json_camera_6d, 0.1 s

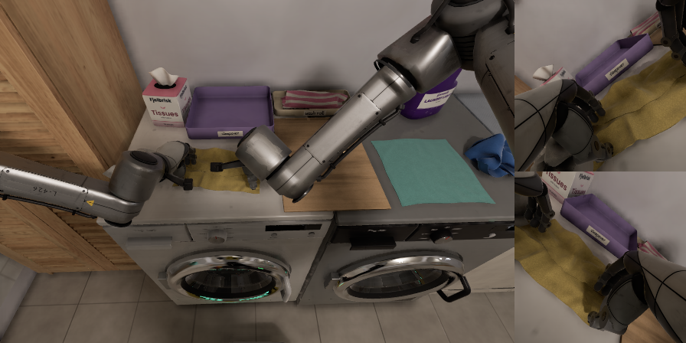R -13 16 664, -1 65 76, -4 -76 65, 35, tips 14 25 134, 25 76 135, 6 77 135, -11 78 132. L -194 -1 696, 2 44 90, -10 90 -43, 45, tips 14 -21 134, 25 -84 136, 6 -81 136, -11 -84 131. Base. Head 0 49. Camera 548, 0 -66 -75
{"right": {"position": [-0.013, 0.016, 0.664], "rotation": [-0.999, 0.024, -0.028, -0.036, -0.762, 0.647], "gripper": 0.035, "thumb": [0.014, 0.025, 0.134], "index": [0.025, 0.076, 0.135], "middle": [0.006, 0.077, 0.135], "ring": [-0.011, 0.078, 0.132]}, "left": {"position": [-0.194, -0.001, 0.696], "rotation": [0.995, 0.077, -0.061, -0.096, 0.895, -0.435], "gripper": 0.045, "thumb": [0.014, -0.021, 0.134], "index": [0.025, -0.084, 0.136], "middle": [0.006, -0.081, 0.136], "ring": [-0.011, -0.084, 0.131]}, "base": [0.000, 0.000, 0.000], "head": [0.000, 0.851]}

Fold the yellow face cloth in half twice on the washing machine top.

{"right": {"position": [-0.013, 0.022, 0.668], "rotation": [-1.000, 0.011, -0.016, -0.019, -0.761, 0.648], "gripper": 0.030, "thumb": [0.014, 0.030, 0.134], "index": [0.025, 0.073, 0.135], "middle": [0.006, 0.075, 0.135], "ring": [-0.011, 0.076, 0.132]}, "left": {"position": [-0.195, 0.003, 0.698], "rotation": [0.995, 0.077, -0.062, -0.098, 0.853, -0.512], "gripper": 0.039, "thumb": [0.014, -0.023, 0.134], "index": [0.025, -0.079, 0.136], "middle": [0.007, -0.076, 0.136], "ring": [-0.011, -0.079, 0.131]}, "base": [0.000, 0.000, 0.000], "head": [0.001, 0.852]}
